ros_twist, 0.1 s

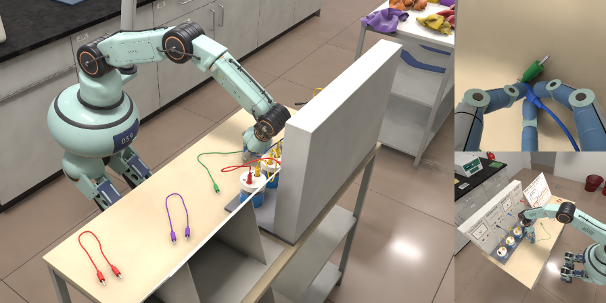R 508 56 18, -45 32 -84, 74 -40 -55, 10, tips 0 -13 145, 12 6 145, -12 6 146. Base. Camera 1028 -1092 984, -37 70 -61, 88 48 2

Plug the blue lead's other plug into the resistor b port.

twist: {linear: {x: 0.000, y: 0.000, z: 0.000}, angular: {x: 0.00, y: 0.00, z: 0.00}}
gripper: {position: 0.000}
thumb: {thumb_x: 0.000, thumb_y: 0.000, thumb_z: 0.000}
index: {index_x: 0.000, index_y: 0.000, index_z: 0.000}
middle: {middle_x: 0.000, middle_y: 0.000, middle_z: 0.000}
cmd_vel: {linear: {x: 0.000, y: 0.000}, angular: {z: 0.00}}
